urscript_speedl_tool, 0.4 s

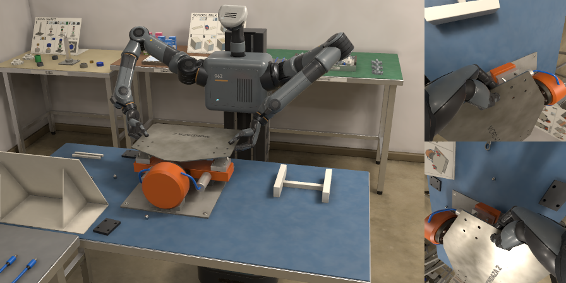R -296 831 1905, 76 17 -62, -28 96 -8, 0, tips 18 48 121, 25 63 127, 6 59 126, -13 56 121. L 52 833 1810, -97 15 -21, -19 -96 20, 0, tips 18 -46 121, 25 -61 127, 6 -57 126, -13 -54 120. Base. Camera 990, -1 41 91, 100 3 0

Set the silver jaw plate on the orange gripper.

speedl(in_tool([-0.003, 0.017, -0.005, 0.00, 0.00, 0.00]), a=5) # right
rq_move(255) # right
set_thumb([0.000, 0.000, 0.000]) # right
set_index([0.000, 0.000, 0.000]) # right
set_middle([0.000, 0.000, 0.000]) # right
set_ring([0.000, 0.000, 0.000]) # right
speedl(in_tool([-0.007, -0.011, 0.009, -0.01, 0.00, -0.01]), a=5) # left
rq_move(254) # left
set_thumb([0.000, 0.000, 0.000]) # left
set_index([0.000, 0.000, 0.000]) # left
set_middle([0.000, 0.000, 0.000]) # left
set_ring([0.000, 0.000, 0.000]) # left
set_base([0.000, 0.000, 0.000])
